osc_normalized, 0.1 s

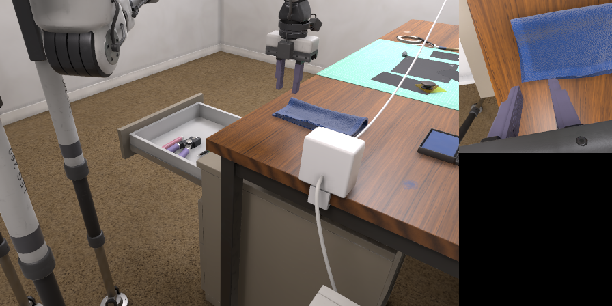R 664 134 833, 0 0 -100, 77 -64 0, 32. Camera 418 -675 1158, 11 84 -53, 99 -12 2

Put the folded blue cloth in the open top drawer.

[-0.002, 0.005, 0.004, 0.001, -0.001, -0.027, 0.41]
